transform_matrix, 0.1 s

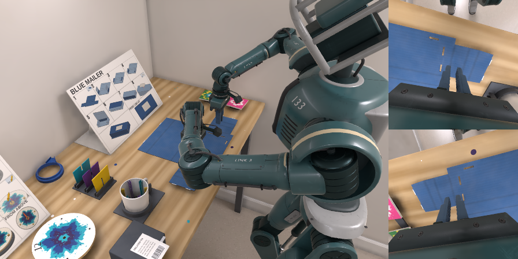R 365 -359 67, 0 1 -100, 22 97 1, 14. L 419 -104 68, -1 0 -100, 23 97 0, 14. Base. Camera 225 749 869, 18 -77 -61, -98 -22 -1
right matrix: -0.974 0.225 0.000 0.365 0.225 0.974 0.007 -0.359 0.002 0.007 -1.000 0.067; gripper: 0.014
left matrix: -0.974 0.227 -0.005 0.419 0.227 0.974 -0.003 -0.104 0.004 -0.004 -1.000 0.068; gripper: 0.014
base: 0.000 0.000 0.000

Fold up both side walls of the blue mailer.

right matrix: -0.974 0.225 -0.001 0.363 0.225 0.974 0.005 -0.367 0.002 0.005 -1.000 0.063; gripper: 0.000
left matrix: -0.974 0.227 -0.004 0.421 0.227 0.974 -0.002 -0.096 0.004 -0.003 -1.000 0.063; gripper: 0.000
